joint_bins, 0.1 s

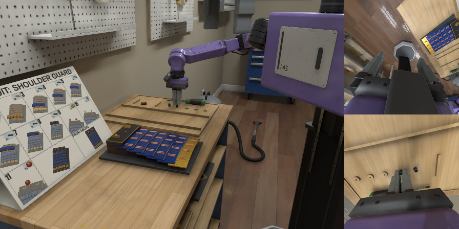R joints 109 120 57 112 46 95 -81, 281 -563 36, 0 0 -100, 74 -67 0, 8. L joints 165 7 22 84 20 -102 53, 484 157 434, 0 0 -100, 0 -100 0, 94. Torso joints 736. Base. Camera 762 610 462, -34 -87 -36, -93 36 1

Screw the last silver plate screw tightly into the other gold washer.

127 128 130 129 128 130 127 14 128 128 128 128 128 128 128 255 128 128 128 128
